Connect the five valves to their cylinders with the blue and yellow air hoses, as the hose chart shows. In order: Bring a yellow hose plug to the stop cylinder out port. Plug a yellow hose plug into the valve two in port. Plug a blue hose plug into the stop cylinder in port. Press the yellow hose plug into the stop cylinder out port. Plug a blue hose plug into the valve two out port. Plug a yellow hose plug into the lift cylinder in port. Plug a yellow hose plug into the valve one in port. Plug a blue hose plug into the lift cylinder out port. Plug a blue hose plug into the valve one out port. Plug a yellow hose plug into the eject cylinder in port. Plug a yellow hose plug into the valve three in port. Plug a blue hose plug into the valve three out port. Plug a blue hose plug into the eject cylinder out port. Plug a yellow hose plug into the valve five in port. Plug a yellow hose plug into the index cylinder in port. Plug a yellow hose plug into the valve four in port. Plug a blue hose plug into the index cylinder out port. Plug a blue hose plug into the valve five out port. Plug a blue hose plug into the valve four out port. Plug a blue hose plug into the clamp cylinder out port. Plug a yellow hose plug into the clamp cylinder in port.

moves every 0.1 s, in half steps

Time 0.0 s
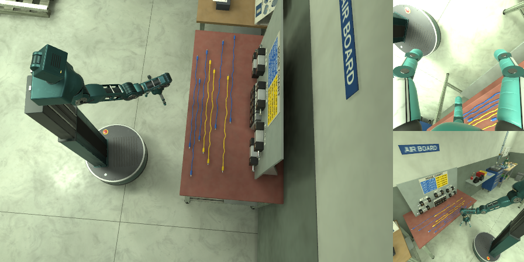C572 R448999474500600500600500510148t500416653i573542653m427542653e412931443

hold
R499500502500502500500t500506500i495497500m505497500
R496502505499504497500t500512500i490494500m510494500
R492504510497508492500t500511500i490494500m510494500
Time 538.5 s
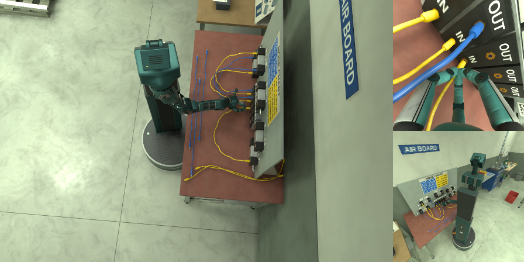C572 R601999458582556491519459411000t500490654i504502653m492505655e496959433

hold
R500500500
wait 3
Ri493496495
R503500499t500505497i498499497m507496495
R505500498501500498500t500497498i505503499m499501497
Rt500493498i510506500m494503497
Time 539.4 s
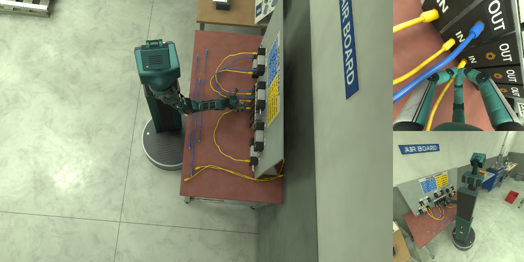C572 R601999458583556491518459411002t500489653i505503652m491505654e496959433

Rt500493499m494504498
Rt500494500i507504501m494504499
Rt500498501m497502501
hold
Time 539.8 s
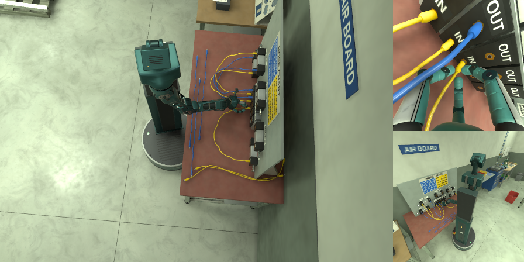C572 R601999458583555491518459411019t500482653i515508652m484509653e496959433

hold
R498500499
R496502500t500500499
R496504500499498491500
R498504499498496482500
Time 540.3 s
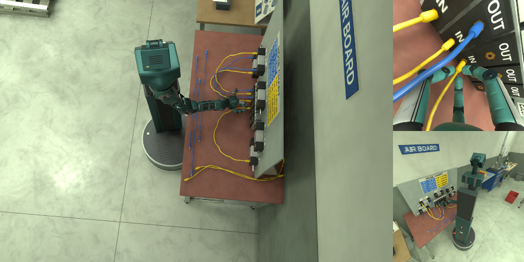C572 R601999458584553492518458411018t500483652i515509652m485509653e496959433

R496504499498496478500
R498502499499496476500
R498506499499496476500
R497506497497498480500
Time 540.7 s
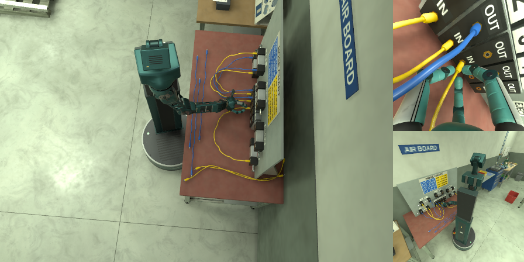C572 R601999458592539494513455412018t500483652i515509652m485509653e494960432

R499502497498498488500
hold
hold
Rt500503500i497498500m503498500
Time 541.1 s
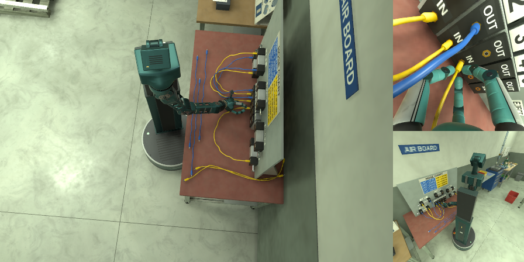C572 R600999458594534494511454412018t500483652i515509652m485509653e494960432

Rt500504500i496498500m505497500
Rt500504500i496498500
Ri499499500m502499499
Rt500507497i491495495m510494494
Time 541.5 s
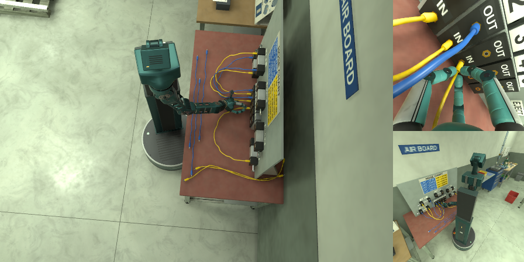C572 R601999458594534494511454412009t500487652i511506652m489506652e494960432

Rt500502500i498499500m501499500
Rt500505498i493496497m507496497
Rt500511494i488493492m516491490
Rt500518490i480489486m523487484
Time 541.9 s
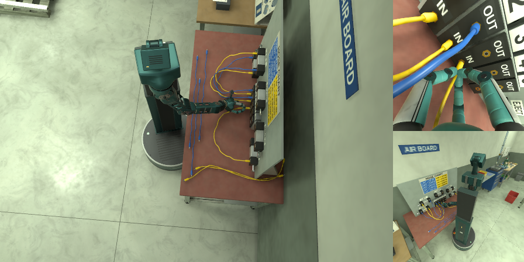C572 R601999458594534494511454412000t500489651i504502649m492505651e494960432

Rt500515492i486492490m519489487
Rt500513493i489494492m517490489
R498500499t500511494i491495493m515491490
Rt500511495i492495495m514492492
Rt500510495i493496495m513492492
hold
R501500498t500508496i494497497m511493494
R505500498i496497497m510494494
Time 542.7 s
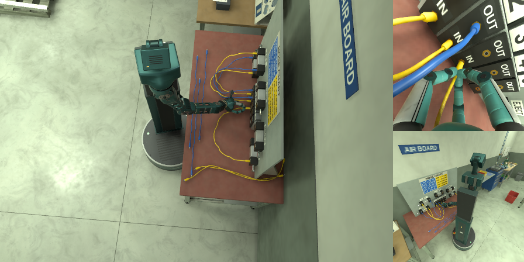C572 R601999458594534494512453412000t500489652i503502649m492505652e494960432

R508500497t500507497i496498498m509495495
R510498497t500506497i497498498
R514496497i498499499m508495496
R518496498t500505498m507496496
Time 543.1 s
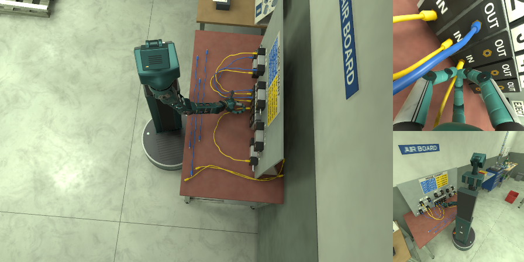C572 R601999457594534495512454412000t500489652i503502649m492505652e495959432

R520494499i499499500m507496497
hold
hold
R516496498
Rt500504498i499500500m506496497
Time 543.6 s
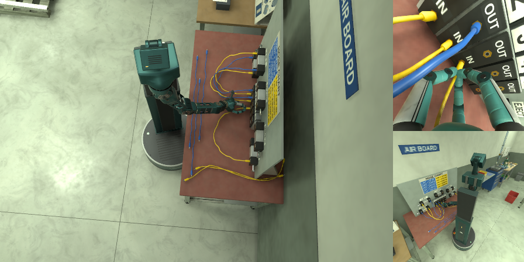C572 R601999458594535495512454412000t500489652i503502649m491505652e496959433

Ri500500501
Ri501500501m505497498
hold
Rm506497497
hold
R520494497
R525494497t500505498i499500500m507496497
hold
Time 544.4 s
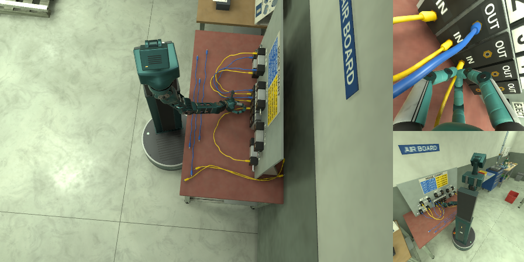C572 R602999458594535495512454412000t500489652i503502649m491505652e497959433

Rt500506498i497499499m509495496
Rt500506497
Ri498499499m508495496
Ri499499499m507496496
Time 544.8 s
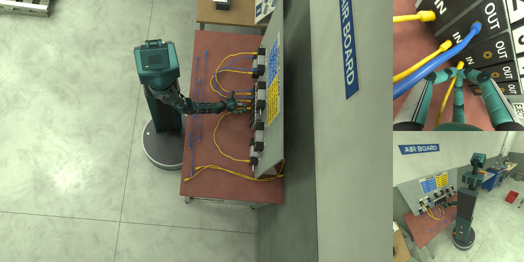C572 R603999457594535495512454412000t500489652i503502649m492505652e497958433

Rt500505498i499500500m507496497
hold
Rt500507497i497498498m509495495
Rm510494495
R510492497t500504498i501500500m506497497
R503492497t500498500i507504503m499501500
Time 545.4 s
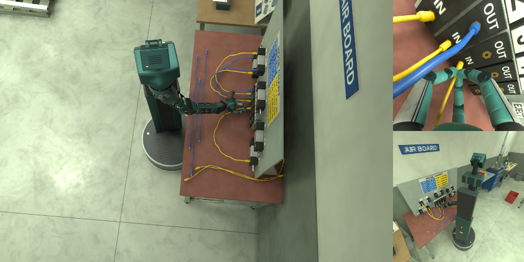C572 R603999457594534495512454412000t500489652i504502649m492505652e497958433

R494494498t500495501i510506504m495503501
R487490499t500495501i510506504m494503501
R481478499501502503500
R474464494502502507500
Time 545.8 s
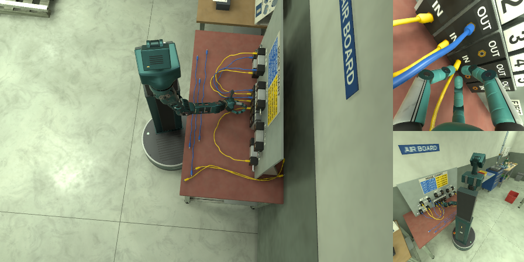C572 R600999457594535494512454412015t500483653i513508652m486508653e492960432

R469452492500502511500
R459448488499500514500
R442446490500496517500t500501500
R428448491501492520500
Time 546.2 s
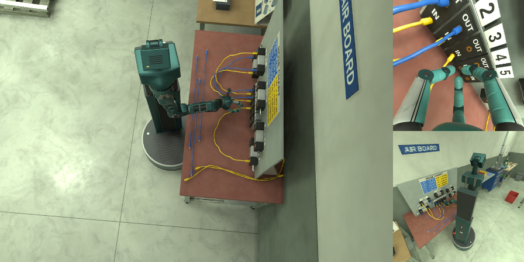C572 R589999455589546495519456412017t500483653i514508653m485508653e479963428

R424460496502488518500
R427474499501484513500
R433490506500478511500
R437500512501474509500
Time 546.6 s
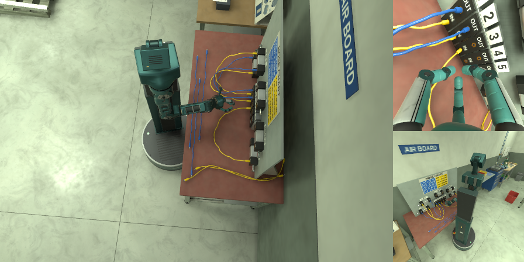C572 R574999455583555507534458416016t500484653i514508653m485508653e468964426

R442506516500470506500
R443506519500466506500
R446506522499464504500
R447508526499464504500
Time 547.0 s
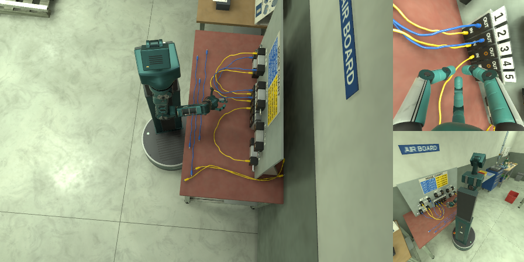C572 R562999460577558526555459427016t500484653i514508653m485508653e461964425

R450510530499462504500
R451510532499460504500
R452510530499462504500
R453510531499464502500
